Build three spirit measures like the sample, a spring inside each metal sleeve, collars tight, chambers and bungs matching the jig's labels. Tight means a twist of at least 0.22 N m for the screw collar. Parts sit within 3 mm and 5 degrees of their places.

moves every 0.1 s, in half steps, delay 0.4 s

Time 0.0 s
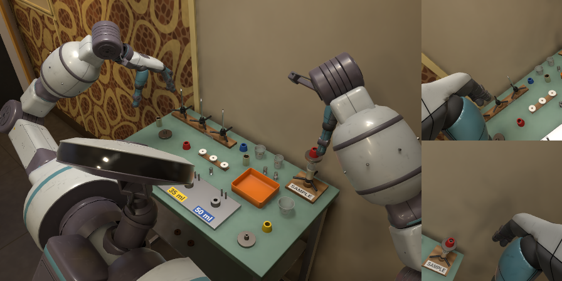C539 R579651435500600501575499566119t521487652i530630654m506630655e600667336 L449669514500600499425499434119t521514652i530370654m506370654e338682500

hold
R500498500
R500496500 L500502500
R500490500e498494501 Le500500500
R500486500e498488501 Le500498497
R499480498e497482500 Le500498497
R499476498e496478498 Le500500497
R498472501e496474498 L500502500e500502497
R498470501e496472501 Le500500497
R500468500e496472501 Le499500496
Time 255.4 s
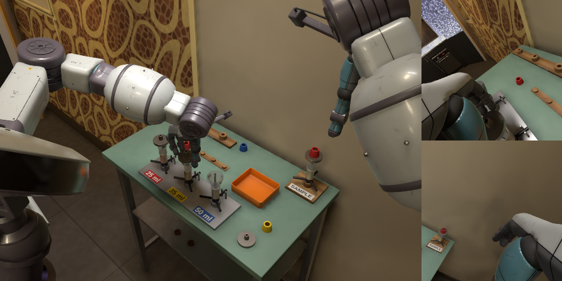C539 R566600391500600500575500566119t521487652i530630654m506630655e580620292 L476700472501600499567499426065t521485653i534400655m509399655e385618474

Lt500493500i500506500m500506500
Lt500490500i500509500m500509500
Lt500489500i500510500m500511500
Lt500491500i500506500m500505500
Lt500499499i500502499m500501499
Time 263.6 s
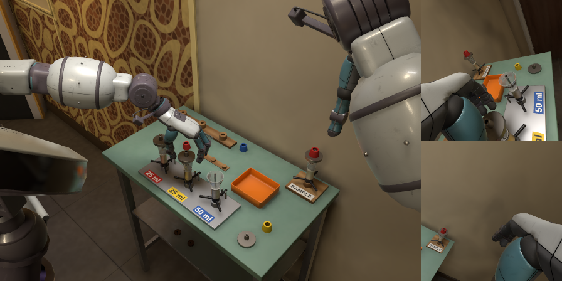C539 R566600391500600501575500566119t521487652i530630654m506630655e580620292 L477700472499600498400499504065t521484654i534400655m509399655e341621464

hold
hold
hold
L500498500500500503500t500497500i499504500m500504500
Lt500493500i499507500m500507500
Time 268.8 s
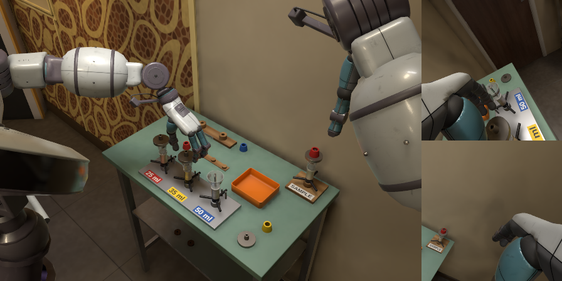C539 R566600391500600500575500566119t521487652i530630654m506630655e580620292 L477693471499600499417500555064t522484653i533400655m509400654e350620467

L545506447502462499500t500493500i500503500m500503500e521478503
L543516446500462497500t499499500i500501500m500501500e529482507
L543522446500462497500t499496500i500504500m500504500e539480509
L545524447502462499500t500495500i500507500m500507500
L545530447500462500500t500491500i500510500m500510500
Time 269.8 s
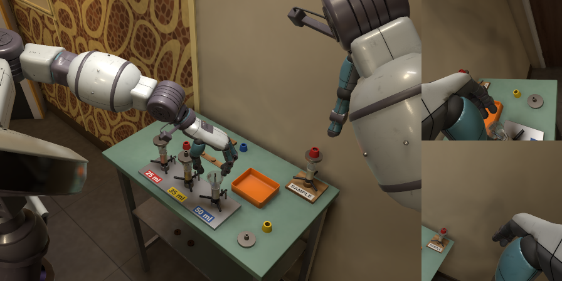C539 R566600391500600500575500566119t521487652i530630654m506630655e580620292 L499691445499600498400499494044t522474654i533410655m509410654e363609470

L546544446502462499500t500498500i500503500m500504500e610520508
L542558444500462500500t499503501i501498501m500499501e612532506
L546552449502464499500t501489498i500504499m500505499e618532498
L539556453500468500500t500501500i500501500m500501500e610534495
L532550460500474500500t500499500
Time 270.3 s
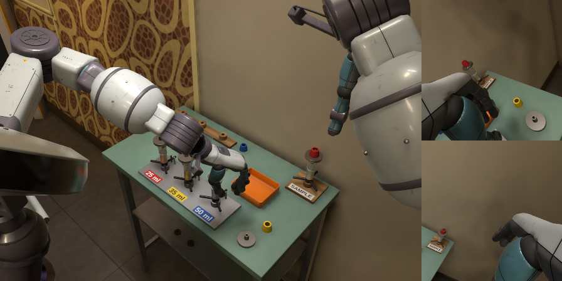C539 R566600391500600501575499566119t521486652i530630654m506630655e580619292 L510701431499600498408499462025t522464652i533419654m509419654e384610473

L524538475502482499500t499504501
L512534483503488500500
L504520492
L500506497500498500500
hold
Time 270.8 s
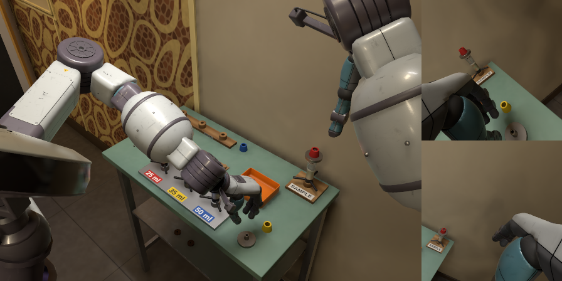C539 R566600391500600501575500566119t521487652i530630654m506630655e580620292 L519714420500600498422498438022t522463653i533421654m509420654e411618473

hold
L500502500
hold
hold
hold
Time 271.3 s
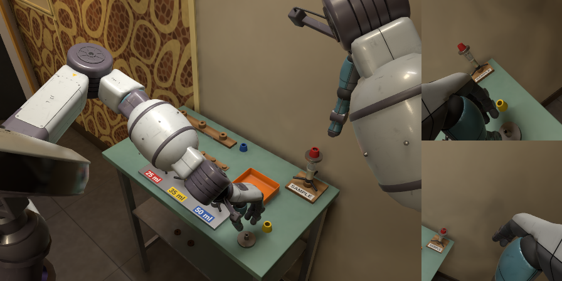C539 R566600391500600501575500566119t521487652i530630654m506630655e580620292 L520717418500600498424499435023t521464653i533421654m509420654e416622472

hold
L503512495
L510526490501498502500
L510540490e529520494
L508544494e522520495
L502540499e509522498
L499534498e507518499
L500522500e503514500
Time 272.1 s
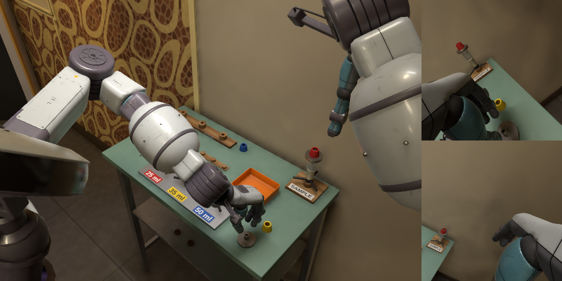C539 R566600391500600501575500566119t521487652i530630654m506630655e580620292 L521720417499600498424499434023t521464653i533421654m509420654e418624472

L500516500e503508500
Le500506500
hold
hold
Lt500499500i500501500m500501500
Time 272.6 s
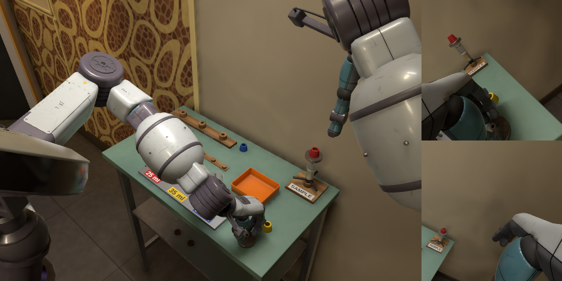C539 R566600391500600500575500566119t521487652i530630654m506630655e580620292 L522729416499600499425498434023t521464653i533421654m509420654e422628471

Lt500495500i500504500m500504500
hold
Li500504500m500504500
Lt500496500i500504500m500504500
Li500504500m500504500
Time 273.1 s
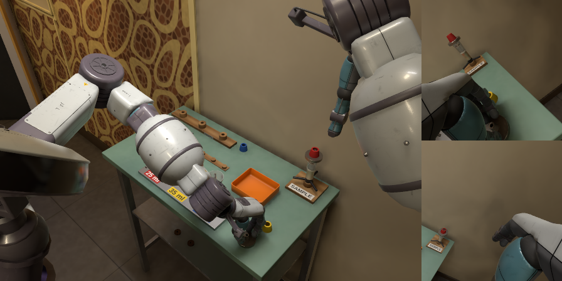C539 R566600391500600501575500566119t521487652i530630654m506630655e580620292 L522730416499600499425499434023t521463653i533421654m509421654e422629471

Lt500497500i500504500m500504500
Lt500496500i500504500m500504500
Lt500496500i500504500m500504500
Lt500501500i500505500m500504500
Li500505500m500499500
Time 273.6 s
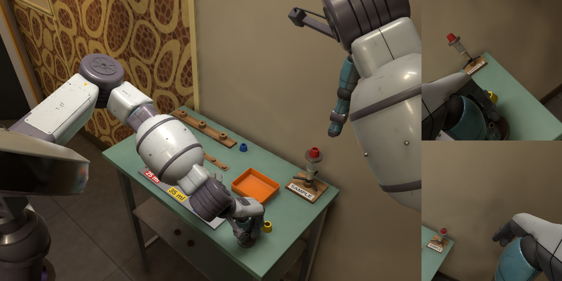C539 R566600391500600501575500566119t521487652i530630654m506630655e580620292 L522730416499600499425499434010t522457653i533428654m509427654e422629471

Lt500496499i500501499m500501499
Lt500492498i499501499m500502499
Lt500493498i499500499m500502499
Lt500496499
hold
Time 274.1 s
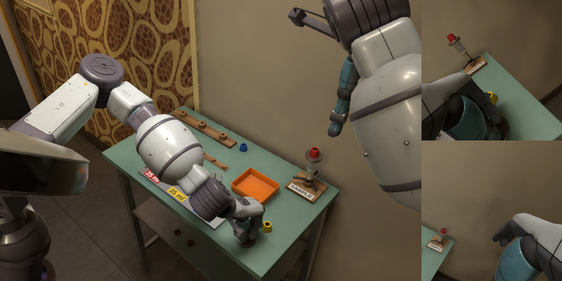C539 R566600391500600501575500566119t521487652i530630654m506630655e580620292 L522729416499600499425499434006t522457653i534433655m509430654e422629471

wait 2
L500498500t500496499i500502499
hold
Lm499503499
Lt500495499
hold
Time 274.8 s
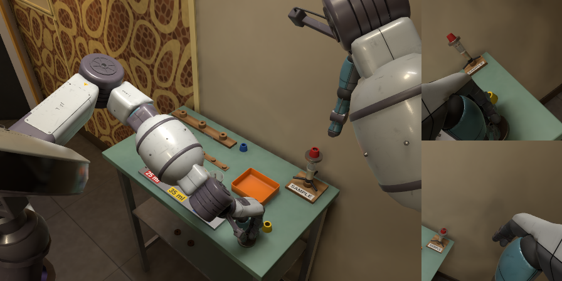C539 R566600391500600501575500566119t521487652i530630654m506630655e580620292 L522730416499600499425499434004t521455653i533432654m509430654e422629471

hold
L500476500
L498450501
L494422508500498500500t500495499m500503499e475450505
L486412517498496501500e465442505
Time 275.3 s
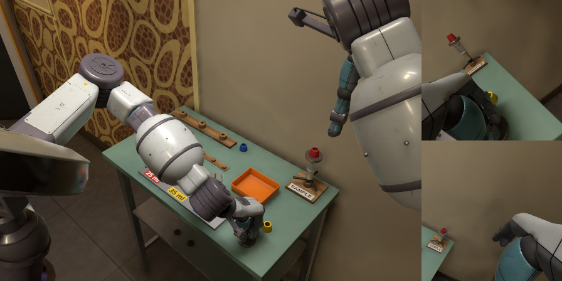C539 R566600391500600501575500566119t521487652i530630654m506630655e580620292 L522729416499600499425499434003t521454653i534432654m509431654e422629471

L479406531498492501500e451440507
L471414540498490501500t500494498i499503499m500504498e443450506
L467416551500488500500e430454506
L462422557500488500500e423460504
L457430561500486500500e423468501
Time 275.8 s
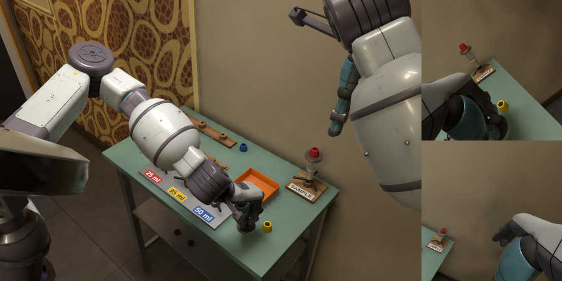C539 R566600391500600501575500566119t521487652i530630654m506630655e580620292 L520714419499600499426499433002t521454653i534432654m509430654e417621472

L454440564501486502500e425474500
L454446569500484500500e421480498
L453452572498484501500
L454472567498486501500
L462490557501488502500
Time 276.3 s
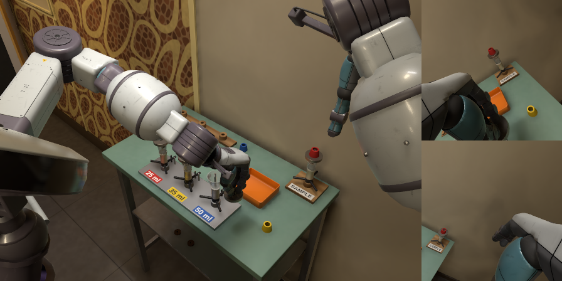C539 R566600391500600501575500566119t521487652i530630654m506630655e580620292 L511695432500600498434499425002t521454653i533433654m509431654e400610473

L477510538501492502500
L488520520
L497516505i500502500
hold
hold
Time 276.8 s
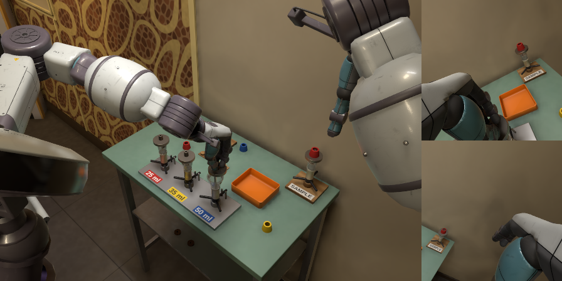C539 R566600391500600501575500566119t521487652i530630654m506630655e580620292 L500687449500600498443498418002t521454653i533433654m509431654e381609473

hold
L500500500502498499500
L499504498503498497500e500496500
L499508496505500493500
L499510496
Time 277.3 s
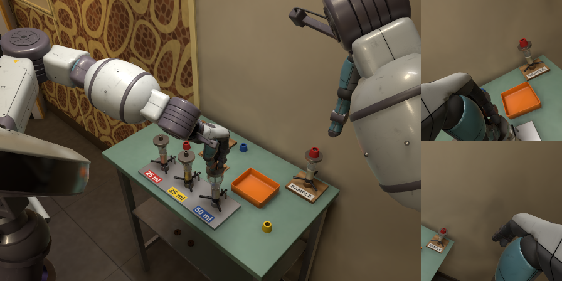C539 R566600391500600501575500566119t521487652i530630654m506630655e580620292 L499689450499600498444498417002t521454653i534433654m509431654e379611473

L497514497
L498512501
L500512500
L500512500
L500510500
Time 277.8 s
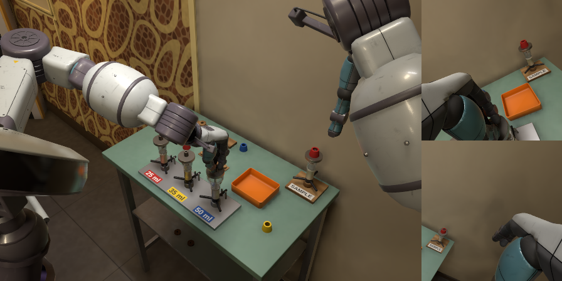C539 R566600391500600500575500566119t521487652i530630654m506630655e580620292 L499691450503600500444502417002t521454653i534433654m509431654e379611473

L500508500
hold
hold
hold
L500502500500524500500
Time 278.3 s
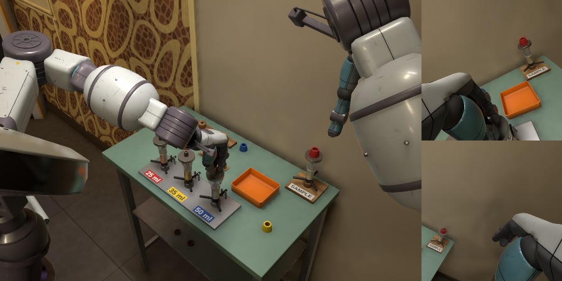C539 R566600391500600501575500566119t521487652i530630654m506630655e580620292 L499694450503600500444502417002t521454653i534433654m509431654e379613473

L498502501500548500500e445504493
L497502503500568500500
L497502503500580500500e427504487
L498500504499580498500
L498502504497572500500e463490489
L500504503497564500500
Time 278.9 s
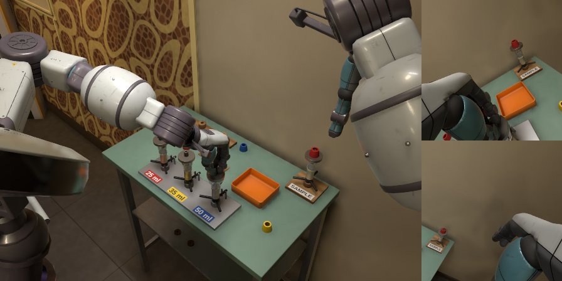C539 R566600391500600501575500566119t521487652i530630654m506630655e580620292 L499694449502600500432502427001t522453653i534433654m509431654e374613473

L501500502497560500500e489488496
L500502503497560500500
L499502506497558500500
L501502504497558500500e508532506
L501500504497560500500
